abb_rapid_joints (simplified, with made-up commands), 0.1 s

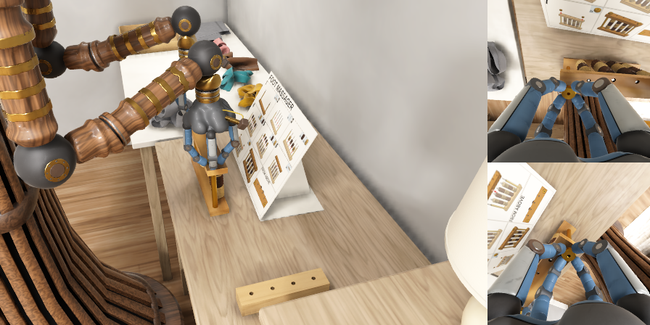R joints -38 -7 10 115 1 -108 -143, 432 -60 182, 0 0 -100, -99 15 0, 23, tips 0 -21 179, 22 0 178, 0 21 179, -21 0 179. L joints -36 -13 25 121 6 -109 154, 433 199 193, 0 -1 -100, 77 -64 0, 23, tips 0 20 179, 21 0 178, 0 -22 179, -22 0 179. Torso joints 626. Base. Camera 255 -1028 836, 22 80 -56, 96 -27 -2
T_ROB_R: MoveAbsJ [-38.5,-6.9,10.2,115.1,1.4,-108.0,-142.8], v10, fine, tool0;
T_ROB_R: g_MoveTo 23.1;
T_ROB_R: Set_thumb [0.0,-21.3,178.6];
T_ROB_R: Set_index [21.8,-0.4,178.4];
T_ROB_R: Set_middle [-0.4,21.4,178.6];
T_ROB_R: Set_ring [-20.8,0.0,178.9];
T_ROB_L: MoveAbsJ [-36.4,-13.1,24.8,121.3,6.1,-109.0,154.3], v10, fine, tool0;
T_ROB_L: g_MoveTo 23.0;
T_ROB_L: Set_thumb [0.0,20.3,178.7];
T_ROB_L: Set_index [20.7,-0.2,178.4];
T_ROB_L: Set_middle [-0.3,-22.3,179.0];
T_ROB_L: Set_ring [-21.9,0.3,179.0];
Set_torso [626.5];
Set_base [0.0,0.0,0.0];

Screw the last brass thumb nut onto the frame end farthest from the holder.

T_ROB_R: MoveAbsJ [-38.4,-7.0,10.2,115.0,1.3,-108.0,-142.8], v10, fine, tool0;
T_ROB_R: g_MoveTo 8.4;
T_ROB_R: Set_thumb [0.0,-7.0,170.8];
T_ROB_R: Set_index [2.8,-1.6,168.3];
T_ROB_R: Set_middle [-0.4,2.1,168.3];
T_ROB_R: Set_ring [1.2,-1.0,165.9];
T_ROB_L: MoveAbsJ [-36.4,-13.2,24.7,120.9,6.0,-108.5,154.3], v30, fine, tool0;
T_ROB_L: g_MoveTo 8.3;
T_ROB_L: Set_thumb [0.0,6.9,171.5];
T_ROB_L: Set_index [2.4,-0.2,167.9];
T_ROB_L: Set_middle [-0.2,-1.0,167.4];
T_ROB_L: Set_ring [-0.3,0.0,167.0];
